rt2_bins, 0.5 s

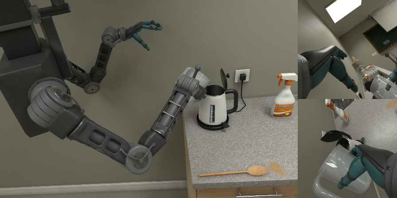R 650 -50 294, 18 95 -26, 62 -32 -71, 96, tips 14 -7 124, 20 111 121, 3 110 124, -14 107 122. L 532 107 523, 71 -41 -57, -49 29 -82, 96, tips 15 12 123, 21 -106 124, 4 -106 125, -13 -107 122. Base. Camera 151 -905 890, 25 80 -55, 92 -37 -13

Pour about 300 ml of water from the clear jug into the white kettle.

0 130 128 129 127 138 128 22 127 128 128 128 128 128 128 128 128 128 128 128 128 128 128 128 128 128 0 128 128 128 128 128 128 128 128 128 128 128 128 128 128 128
